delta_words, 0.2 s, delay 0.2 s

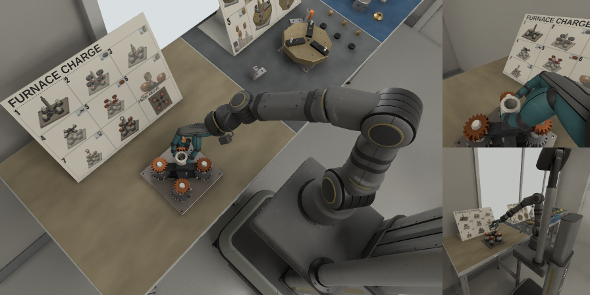R -26 770 311, -26 77 -59, -92 0 40, 16, tips 13 20 104, 12 58 105, 6 38 53. Base. Camera 912, 9 91 40, 99 -10 0

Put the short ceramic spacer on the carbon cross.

R down 26 away 1 tipaway 0 close 15t501514496i502486496m500500501 B500500500
